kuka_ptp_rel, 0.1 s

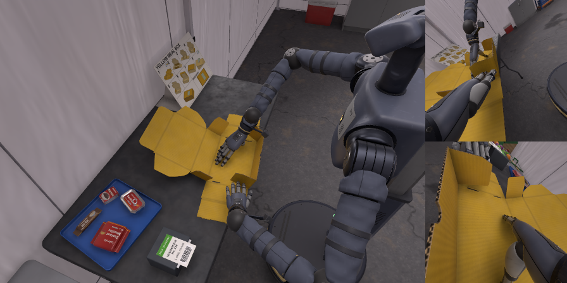R joints 75 28 -115 92 56 -25 25, 497 -30 753, 0 -3 -100, 51 86 -2, 96, tips -21 -27 105, 26 141 101, 3 153 102, -12 144 99, -33 115 94. L joints -2 56 -22 107 92 -52 -64, 388 239 768, 6 -16 -98, -31 94 -17, 29, tips 55 -104 74, 27 -143 97, 4 -153 102, -17 -145 97, -40 -122 86. Torso joints 697. Base. Camera 260 770 1759, 28 -62 -73, -92 -38 -3

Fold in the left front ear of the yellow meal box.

R: PTP_REL {A1 -0.01, A2 0.01, A3 0.03, A4 0.05, A5 -0.08, A6 -0.06, A7 0.07}
L: PTP_REL {A1 2.53, A2 -1.31, A3 -1.27, A4 -1.53, A5 0.17, A6 -2.42, A7 -1.31}
L: GRIP(29.5)
L: SET_middle({middle_x -0.9, middle_y -1.2, middle_z -1.3})
